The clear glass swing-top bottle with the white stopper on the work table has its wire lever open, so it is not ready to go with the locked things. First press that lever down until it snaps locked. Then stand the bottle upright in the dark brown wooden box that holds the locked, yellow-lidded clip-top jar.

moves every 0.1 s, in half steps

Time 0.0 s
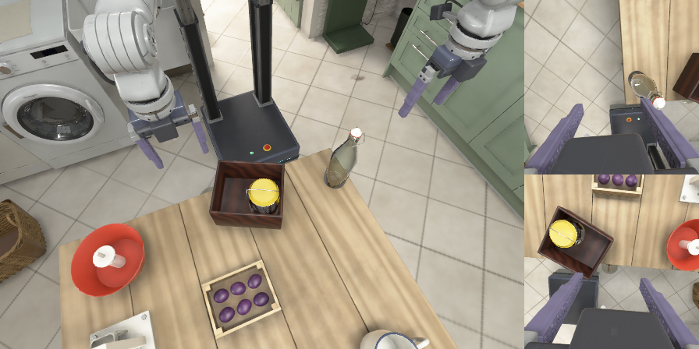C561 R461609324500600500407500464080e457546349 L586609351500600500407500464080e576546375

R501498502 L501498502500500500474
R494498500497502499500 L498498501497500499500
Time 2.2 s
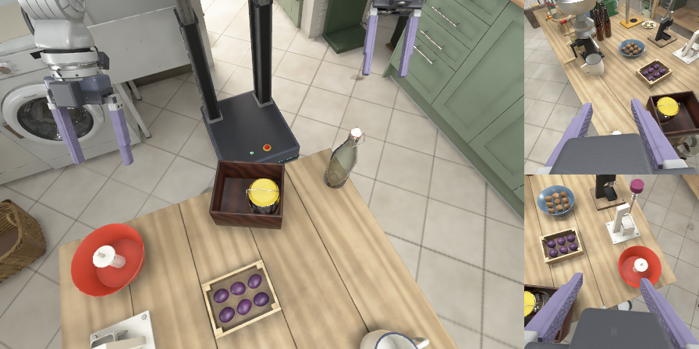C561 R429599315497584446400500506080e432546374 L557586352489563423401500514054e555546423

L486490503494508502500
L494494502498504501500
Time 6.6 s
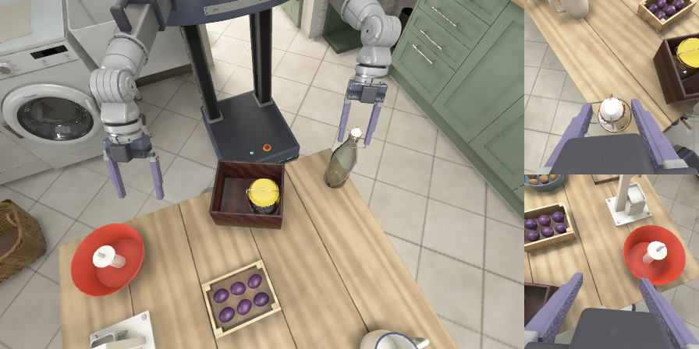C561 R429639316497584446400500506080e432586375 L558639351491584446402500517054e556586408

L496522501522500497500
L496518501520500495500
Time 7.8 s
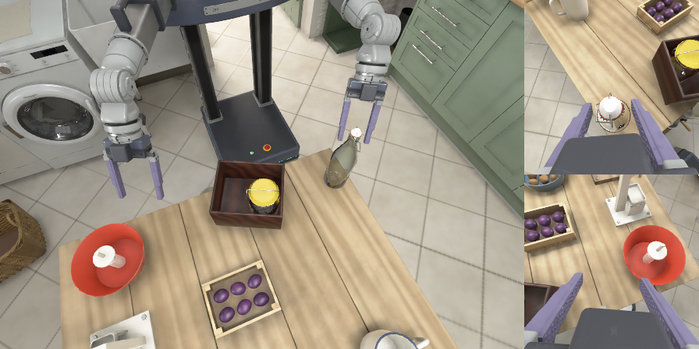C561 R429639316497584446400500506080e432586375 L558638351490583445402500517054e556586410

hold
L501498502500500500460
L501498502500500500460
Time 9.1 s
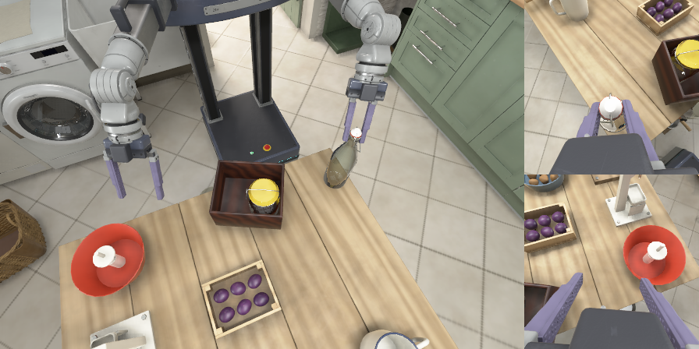C561 R429639316497584446400500506080e432586375 L558638351490583445402500517029e556586410

R501472502e500476500 L501472502e498476501
R501458502e500462500 L501458502e499462503
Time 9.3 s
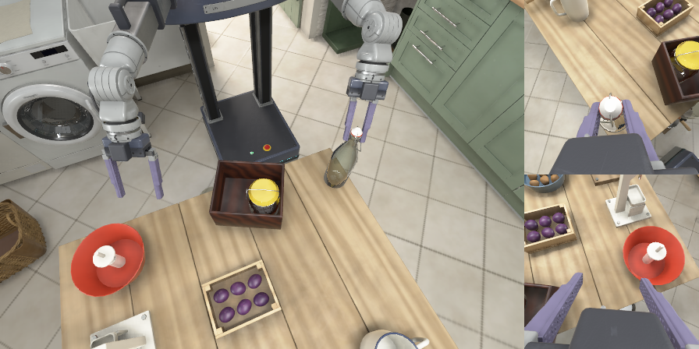C561 R429637316497584446400500506080e432584375 L558636351490583445402500517029e556584409

R501446502e501454504 L501444504e500454506
R501436502e501452508 L501434502e499452511
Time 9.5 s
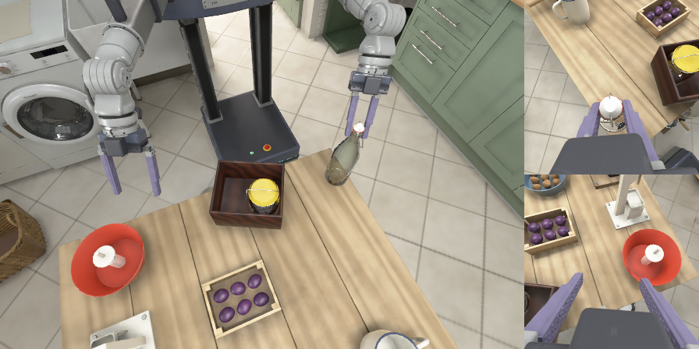C561 R429633316497584446400500506080e432579375 L558633351490583445402500517029e556579410

R501436502e500450506 L499434504e499450511
R501438502e499452504 L499436503e498452507
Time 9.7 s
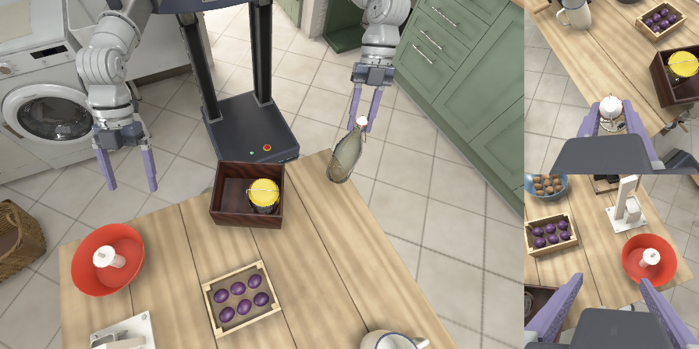C561 R429628316497583445400500506080e432574376 L558627351490582444402500517029e556574411

R500438500e499452503 L501436502e499452504
R500440500e499452503 L500438500e499452503
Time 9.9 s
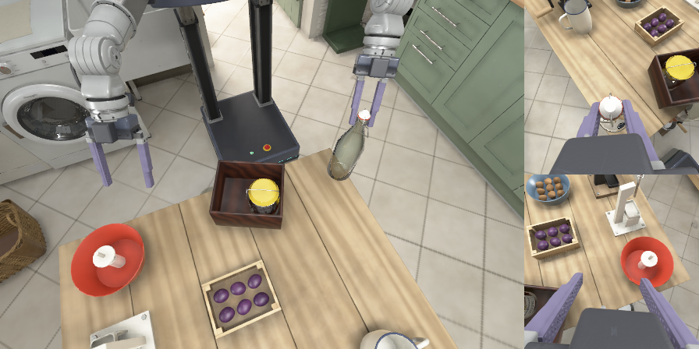C561 R429623316497583444400500506080e432569376 L558622351490582443402500517029e556569411

R501438502e499452503 L501438502e499452503
R499440503e499452503 L501440502e499452503
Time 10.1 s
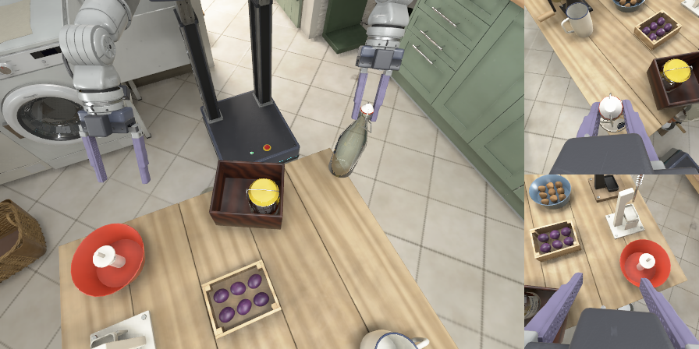C561 R429616316497583444400500506080e432564376 L558616351490582443402500517029e556564411

R499440503e499452503 L501440502e499452503
R501442502e500452500 L501440502e499452503
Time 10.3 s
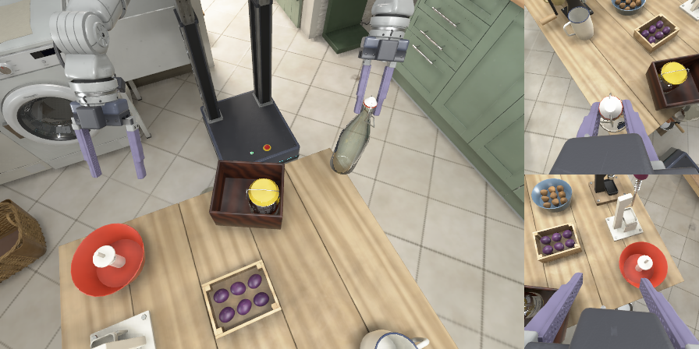C561 R429611316497583444400500506080e432559376 L558611351490582443402500517029e556559411

R501442502e500452500 L499440503504500499500e499452503
R501440502e501450502 L499438504e499450504
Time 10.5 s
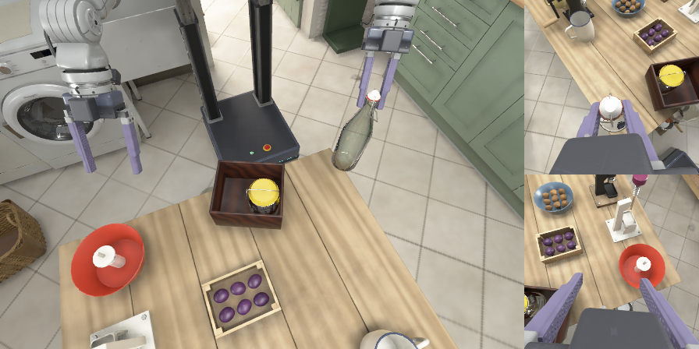C561 R429607316497583444400500506080e432554376 L558606351490582443402500517029e556554411

R501442502e500450500 L501440504e499450503
R501450502e498452494 L501450502e501452496
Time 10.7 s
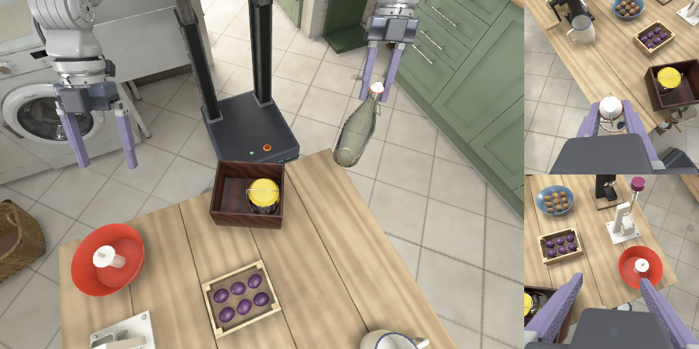C561 R429602316497583444400500506080e432549376 L558601351490582443402500517029e556549411

R501464502e499462492 L501464502e499462492
R500480500
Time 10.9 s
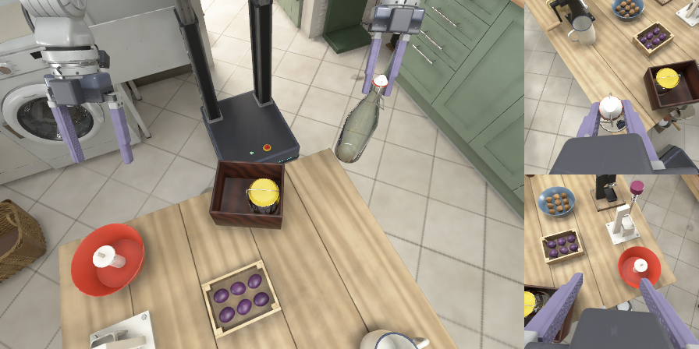C561 R429598316497584446400500506080e432545375 L558597351490583445402500517029e556545410

L501494502
hold
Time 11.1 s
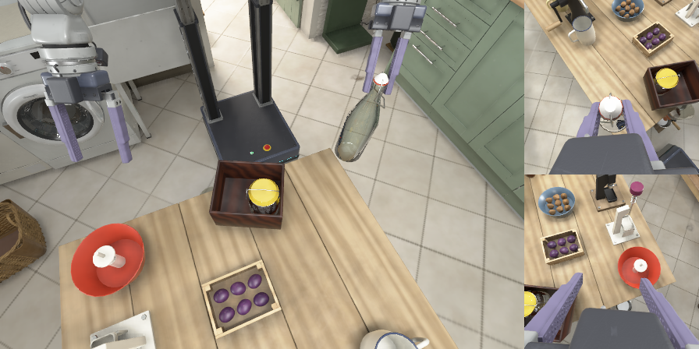C561 R429597315497584446400500506080e432545375 L558597351490583445402500517029e556545410

hold
hold
L488496502500502500500
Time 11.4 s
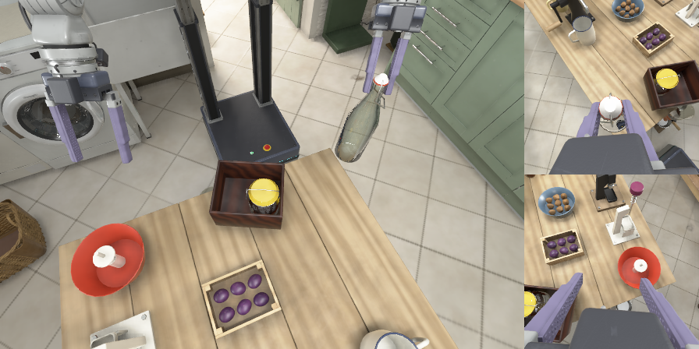C561 R429597315497584445400500506080e432545375 L558597351490583445402500517029e556545410

L473496501500504500500
L454496496500508500500
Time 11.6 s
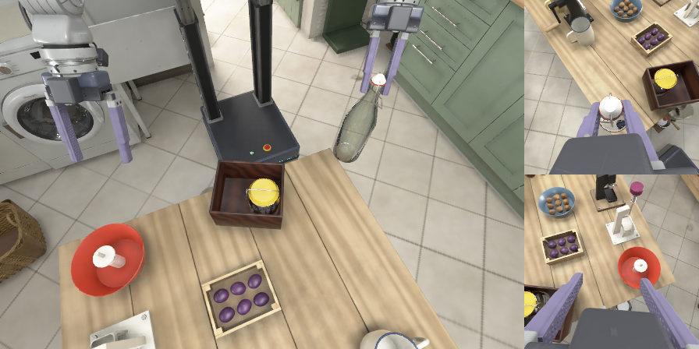C561 R429597315497584445400500506080e432545375 L556597351490583445402500518029e554545410

L441496495500510500500
L424496494500514500500
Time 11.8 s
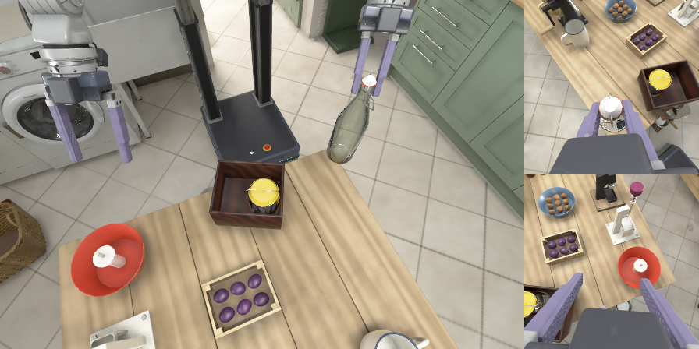C561 R429597315497584445400500506080e432545375 L550597350488583445402500522029e551545409

L411496492500516500500
L402496491500516500500
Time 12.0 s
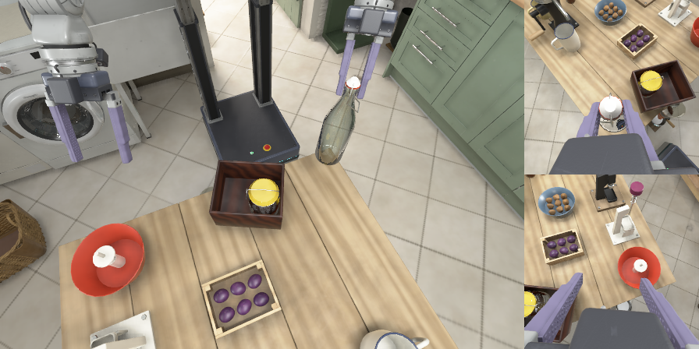C561 R429597315497584445400500506080e432545375 L541597349485583446404500527029e545545408

L399496490500516500500
L399496490500518500500
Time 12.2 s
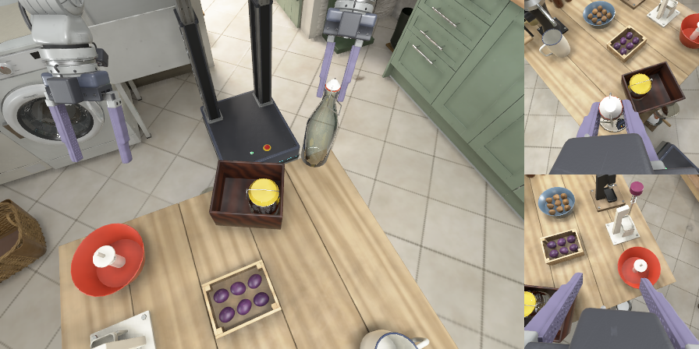C561 R429597315497584445400500506080e432545375 L532597348482583447405500532029e538545406

L397496490500520500500
L397496490500518500500
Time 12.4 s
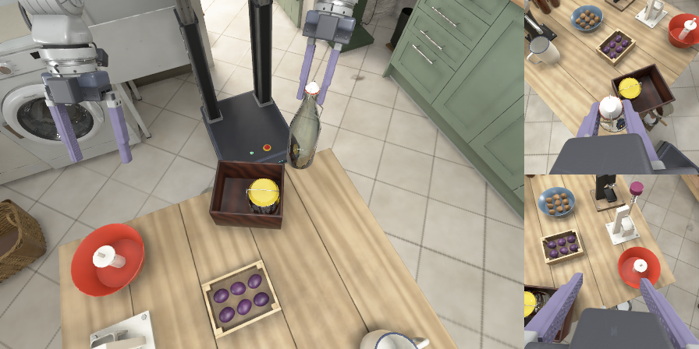C561 R429597315497584446400500506080e432545375 L524597347480583448407500536029e532545404

L396496491500518500500
L396496491500518500500
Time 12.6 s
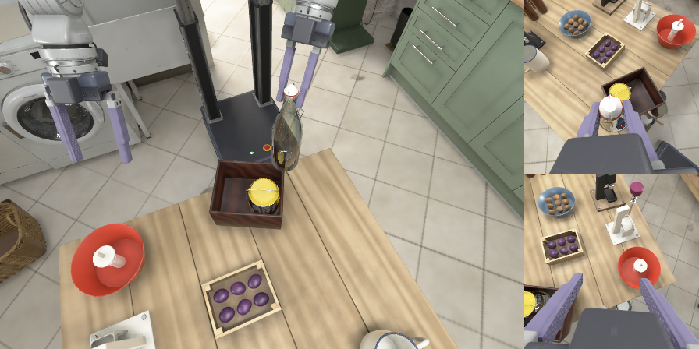C561 R429597315497584446400500506080e432545375 L511597345476583449410501543029e525545402

L397496490501518502500
L404494490501518502500
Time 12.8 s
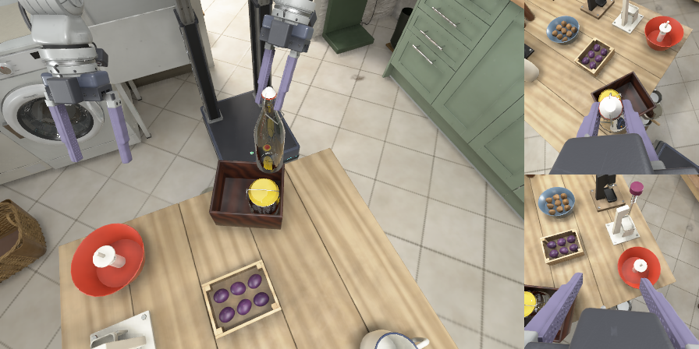C561 R429597315497584446400500506080e432545375 L501597344473583451413500549029e518545400

L413494492500516500500
L423496492500514500500
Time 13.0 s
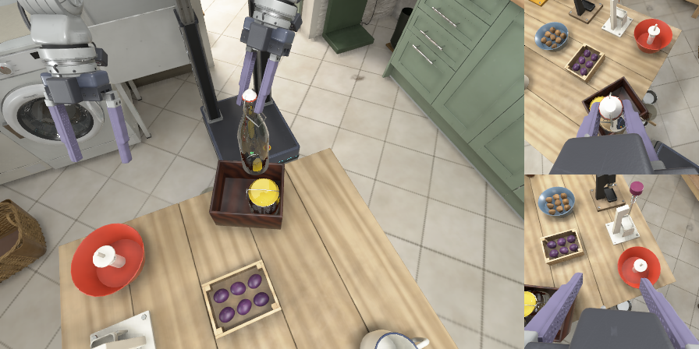C561 R429597315497584446400500506080e432544375 L494597343470583453415500553029e512544398

L435496495500512500500
L448496497500510500500
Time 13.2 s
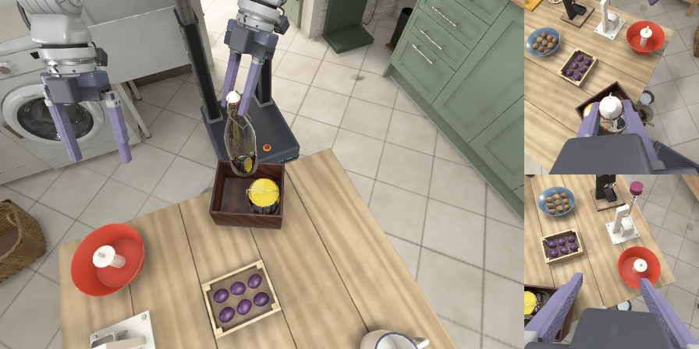C561 R429597315497584446400500506080e432544375 L485597342468583454418500557029e507544396

L461496498498506501500
L475496500500504500500
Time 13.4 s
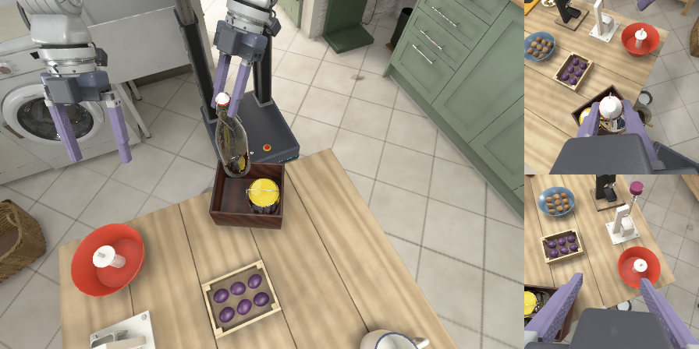C561 R429597315497584446400500506080e432544375 L480596341467583455420500559029e504544395

L485496501
L494498502500502500500
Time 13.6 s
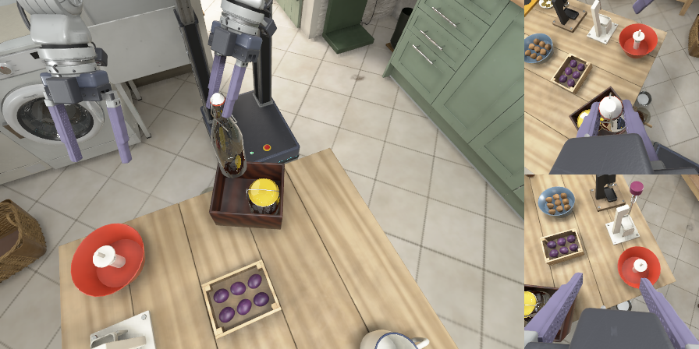C561 R429597315497584446400500506080e432544375 L479596341467583455420500560029e503544394

hold
L501496502
